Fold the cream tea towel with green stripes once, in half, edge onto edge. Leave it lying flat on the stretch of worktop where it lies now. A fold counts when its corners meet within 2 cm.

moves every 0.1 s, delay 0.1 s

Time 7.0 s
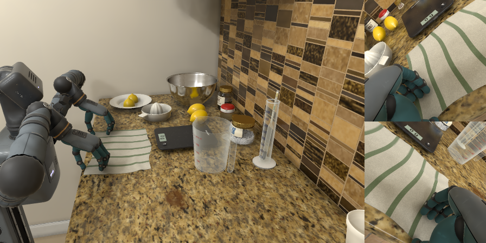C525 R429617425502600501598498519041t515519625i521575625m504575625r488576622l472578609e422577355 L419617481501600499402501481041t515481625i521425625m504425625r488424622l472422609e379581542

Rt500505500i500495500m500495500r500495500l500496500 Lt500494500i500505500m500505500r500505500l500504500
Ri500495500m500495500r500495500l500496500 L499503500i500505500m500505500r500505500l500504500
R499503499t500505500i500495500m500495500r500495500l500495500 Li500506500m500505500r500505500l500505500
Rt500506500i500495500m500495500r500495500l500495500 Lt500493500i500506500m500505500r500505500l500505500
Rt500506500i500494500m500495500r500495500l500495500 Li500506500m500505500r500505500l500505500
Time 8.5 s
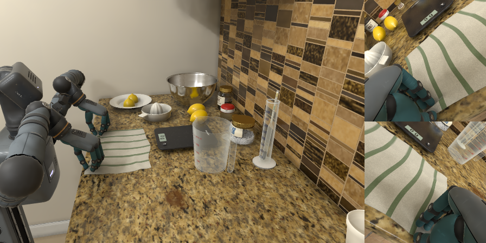C525 R428617425502600501598498519005t515531626i521550625m504553626r488552622l472554610e422577355 L419617481501600500402501481006t515470625i521451625m504448626r488447622l473446610e379580541

Rt500510499m500495500 Lt501490499m500505500r500505500
R501503500t500512499 L501504501t501490499
Rt500512498 Lt501489499
Rt501510498i500501500 L501504501t500487498
Rt502514495i499497499m500496498 Lt500486498
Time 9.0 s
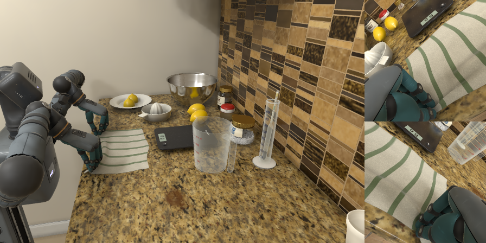C525 R429617425502600501598498519000t514539626i521548625m504548626r488547622l473549610e422577355 L419617481502600500402502481000t515467627i521454624m504453626r488453622l472451610e379580541

Rt503521492i499492497m500494497 L501503500t501486496i500503499m500502499
Rt503524490i499489495m501493496 Lt502478493i499507497m500504498
R500503499t503522491 Lt503472489i498511495m500506497
Ri498489495 Lt503472489i498512495
L499503501
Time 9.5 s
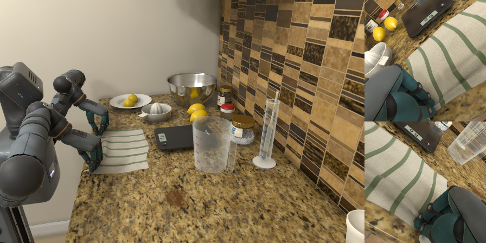C525 R429617425503600501598497519000t514544624i523548625m504547625r488547622l473549610e422577355 L419617481502600500402502481000t514463626i520451625m503454625r488453622l472451610e379580541

L499504501
Lm502505497
R499503499
hold
hold
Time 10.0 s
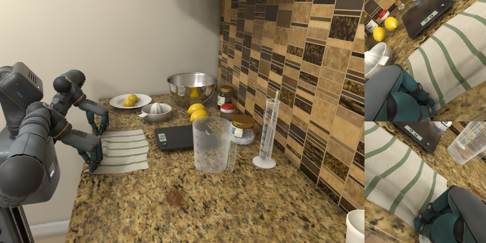C525 R429617425503600501598497519000t514544624i523548625m505547625r488547622l473549610e422577355 L419617481502600500402502481000t515463626i521452625m505454625r488453622l472451610e379580541

R499504499
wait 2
R500499500499500502500t503519492 L500499501t503474490i499511495m500505497
R501493500498500503500t503518493i497490496m500495497 L501493501501500501500t502475491
R503486500t502516493i497490496 L502486500501500501500t502476491i499510495
R504482500t502515494i496490496 L503482500i499510496m500504498
R508481501m500496498 L506481501t502477492
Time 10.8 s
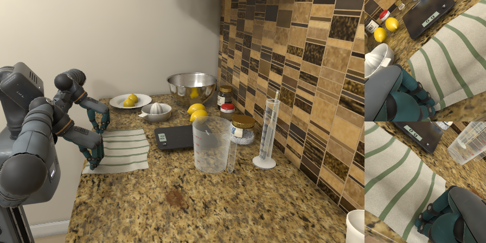C525 R430614425500600499598500519000t515545624i524550626m504546625r488547622l473549610e422577356 L420614481500600501402500481000t514463626i520451625m504453625r488453622l472451610e379579540

R511482502t502514494i497490496 L509482501t502478492
R508490502t501498500i500500499m500504500r500504500l500503500 L507489500
Rl500504500 L502497500
Rt501500500i500499499
Rt502510497i499493498m500499499 L498500500t502478492
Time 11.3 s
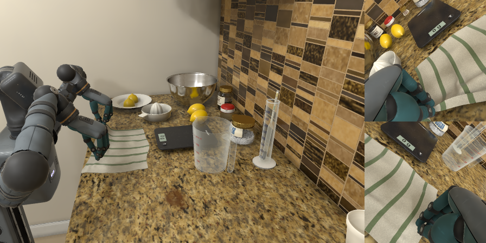C525 R434607426500600499598500519000t514543624i522552626m504549625r488550622l473551609e423576358 L424607482500600501402500481000t514463626i520452625m504454625r488453622l472451610e381578539

Rt501507498i499495499m500499500
R497500500t501498500i499502500m500506501r499507500l499506501
R495500500t501482501i500516501m499515501r499518501l497516501
R495500501t501478500i501524500m499524501r500521500l500524500
R495500501t500476500i500519500m501517500r501519499
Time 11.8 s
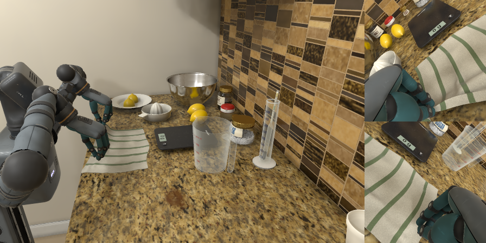C525 R433607426500600499598500519001t514540624i521556626m504556626r487558622l471560610e423575358 L423607482501600501402501481000t514464626i520452625m504454625r488453622l472451610e381578539

R495501501i500512499m501513500r501511499
R495501501m501506499l501504499
R495500501r500502500
R494500500t501499500
R494501500l500501500
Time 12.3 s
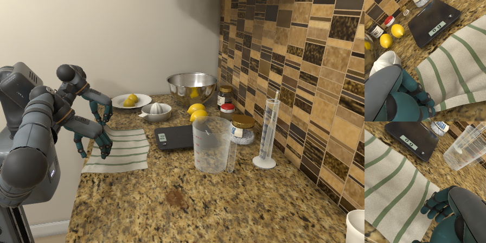C525 R431607427500600499598500519046t514516624i521577626m504577625r488577622l473579609e422574359 L423607482501600501402501481000t514464626i520452625m504454625r488453622l472451610e381578539

R495501501501500500500
R495500501
R495500500
R495500500
R495500500
